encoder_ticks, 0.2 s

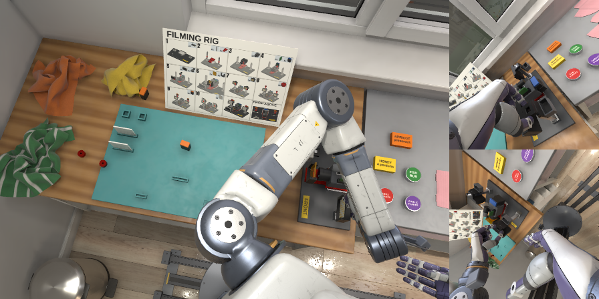R joints 39 64 -60 111 -58 65 -100, 365 -129 278, -47 88 4, 19 15 -97, 96, tips 15 -12 123, 21 106 124, 4 106 125, -13 107 122, -28 104 102. L joints 81 12 -112 117 54 -107 145, 398 48 189, -5 7 -100, -80 -60 0, 12, tips 16 -28 124, 15 -65 125, 7 -45 62, -10 -43 56, -22 -42 51. Torso joints 904. Base. Camera 38 188 1139, 21 23 -95, 74 -68 0
2490,2780,1368,3311,1388,2785,909,96,15,-12,123,21,106,124,4,106,125,-13,107,122,-28,104,102,2968,2183,771,3382,2657,834,3699,12,16,-28,124,15,-65,125,7,-45,62,-10,-43,56,-22,-42,51,904,0,0,2048

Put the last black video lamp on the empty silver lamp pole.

2490,2781,1368,3311,1388,2785,909,96,15,-12,123,21,106,124,4,106,125,-13,107,122,-28,104,102,2951,2178,755,3366,2636,840,3702,0,18,-47,119,18,-48,119,7,-45,62,-10,-43,55,-21,-42,51,904,0,0,2048
